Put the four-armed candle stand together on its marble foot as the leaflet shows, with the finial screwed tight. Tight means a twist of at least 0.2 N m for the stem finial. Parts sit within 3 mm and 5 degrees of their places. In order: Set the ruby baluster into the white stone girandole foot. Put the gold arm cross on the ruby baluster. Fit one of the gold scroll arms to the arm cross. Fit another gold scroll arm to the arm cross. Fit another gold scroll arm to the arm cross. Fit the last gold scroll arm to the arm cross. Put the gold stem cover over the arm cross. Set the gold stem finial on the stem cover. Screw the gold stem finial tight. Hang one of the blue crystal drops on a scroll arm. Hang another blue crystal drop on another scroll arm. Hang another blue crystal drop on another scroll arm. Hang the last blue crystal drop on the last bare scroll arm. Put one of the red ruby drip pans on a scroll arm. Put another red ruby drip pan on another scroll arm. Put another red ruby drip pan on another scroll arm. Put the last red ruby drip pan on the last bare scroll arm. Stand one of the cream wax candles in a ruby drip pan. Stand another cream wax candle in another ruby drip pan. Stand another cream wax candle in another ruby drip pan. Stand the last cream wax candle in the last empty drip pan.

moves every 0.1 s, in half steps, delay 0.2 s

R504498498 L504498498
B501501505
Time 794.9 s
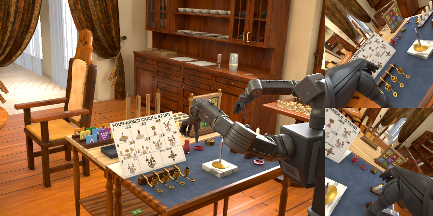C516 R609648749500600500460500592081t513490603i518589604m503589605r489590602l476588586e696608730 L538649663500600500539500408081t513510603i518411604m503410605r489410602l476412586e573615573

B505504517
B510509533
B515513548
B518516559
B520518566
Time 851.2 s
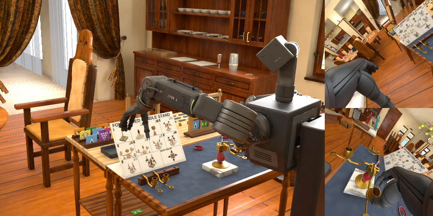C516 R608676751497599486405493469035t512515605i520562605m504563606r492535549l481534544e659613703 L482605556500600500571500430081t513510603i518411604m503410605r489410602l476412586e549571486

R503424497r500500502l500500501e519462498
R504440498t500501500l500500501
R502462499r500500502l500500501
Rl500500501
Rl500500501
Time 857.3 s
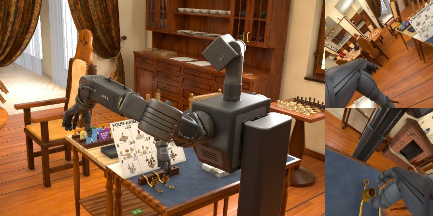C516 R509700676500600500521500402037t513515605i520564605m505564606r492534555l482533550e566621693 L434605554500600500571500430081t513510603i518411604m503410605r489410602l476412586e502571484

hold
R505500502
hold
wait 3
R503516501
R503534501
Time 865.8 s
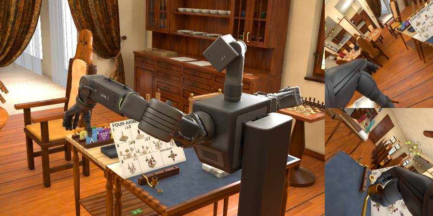C516 R566667717471596505408474471019t513523604i520555605m506555606r492536548l482535543e652603681 L434605554500600500571500430081t513510603i518411604m503410605r489410602l476412586e501571484

R501502497499500494500
R493506503500500489500m499489495
R488510507499498483500
R488514507500498480500
R488520503504498479500
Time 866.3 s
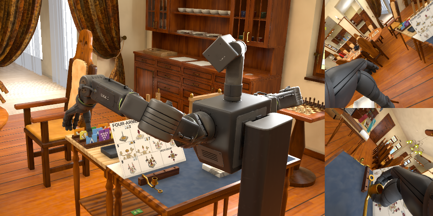C516 R566668716474596505407477471019t512524604i520555605m506556606r492536548l482535543e652603681 L434605554500600500571500430081t513510603i518411604m503410605r489410602l476412586e501571484

R490528498508500479500
R490534493511500480500
R492532491512500484500
R492530492511500486500
R495526493510500489500
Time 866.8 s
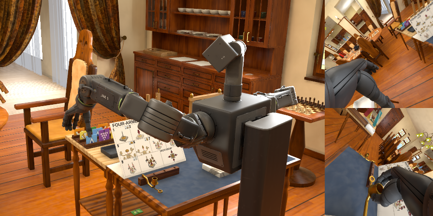C516 R564673717488599508405491470019t512524604i520556605m505556605r492536548l482535543e648604685 L434605554500600500571500430081t513510603i518411604m503410605r489410602l476412586e501571484

R496522495509500490500
hold
Rt501516496i498489497
hold
hold
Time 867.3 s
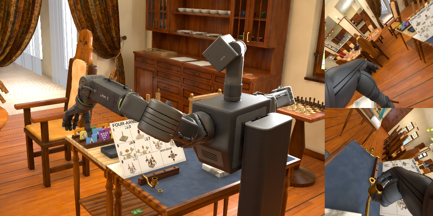C516 R562678716497599515405501470019t513525604i520556605m505556605r492536548l482535543e645605687 L434605554500600500571500430081t513510603i518411604m503410605r489410602l476412586e501571484

hold
hold
R504492500495498504500
R508482503488498507500
R510474507480496515500
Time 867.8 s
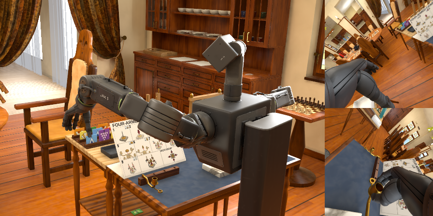C516 R562678716497599515405502470019t513525604i520557606m505556605r492536548l482535543e645605687 L434605554500600500571500430081t513510603i518411604m503410605r489410602l476412586e501571484

R510468509476496519500
R511464510472494525500
R511464510470494526500t500516495
R509464511468494527500
R509466511470494526500
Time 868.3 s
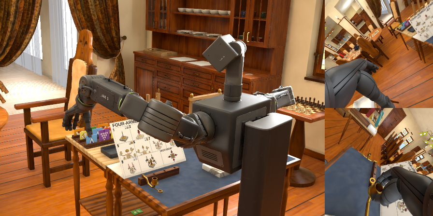C516 R563673716488599503406490468019t513524605i520556605m505555605r492536548l482535543e646605686 L434605554500600500571500430081t513510603i518411604m503410605r489410602l476412586e501571484

R507466510472494525500
R506470508476496524500
R504478505483498516500t500517494m500491496
hold
hold
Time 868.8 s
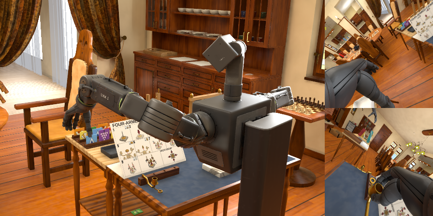C516 R565667718471594482411467469019t512523605i520555605m505555605r492536548l482535543e645605688 L434605555500600500571500430081t513510603i518411604m503410605r489410602l476412586e501571484

hold
hold
R500498496500502496500
R500498496500504491500
R498504496500504491500
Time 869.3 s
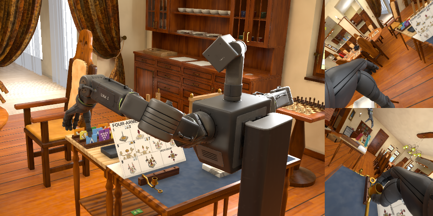C516 R565665718468592478412462470019t512523604i520555605m505555605r492536548l482535543e644605688 L434605555500600500571500430081t513510603i518411604m503410605r489410602l476412586e501571484

R500512496
R501514493501502497500
R507512490
R509506490
R509502490
